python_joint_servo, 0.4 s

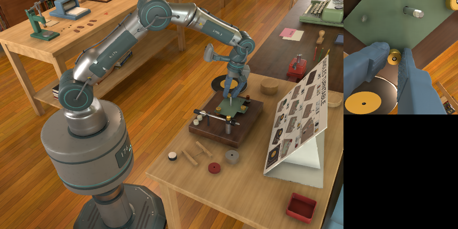R joints -26 49 77 4 67 -78, 567 283 72, -23 -5 -97, -95 -21 23, 18. Torso joints 138. Base. Camera 662 -810 876, -24 73 -63, 97 23 -10
arm.servo_j([-0.461, 0.852, 1.341, 0.063, 1.175, -1.358])
arm.gripper.move(0.018)
torso.move(0.138)
base.move(0.000, 0.000, 0.000)

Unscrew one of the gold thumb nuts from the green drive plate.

arm.servo_j([-0.532, 0.838, 1.383, -0.169, 1.118, -2.142])
arm.gripper.move(0.012)
